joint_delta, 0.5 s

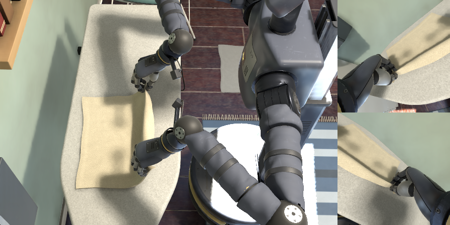R joints 98 12 -88 116 62 -96 98, 441 52 956, 0 0 -100, 100 7 0, 1, tips 15 48 124, 21 64 126, 4 64 125, -13 58 121, -28 59 109. L joints -31 95 40 137 69 -72 57, 424 324 956, 0 1 -100, -100 -7 0, 1, tips 16 -47 123, 21 -64 125, 4 -62 125, -13 -59 121, -27 -61 109. Torso joints 598. Camera 362 862 2011, 1 -56 -83, -100 -2 0

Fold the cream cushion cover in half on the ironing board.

R575584570421594502347499t500506498i500493498m500498499r500500500l500500500 L488741597352679542524499t501490496i500505499m500504499r500500500l500500500
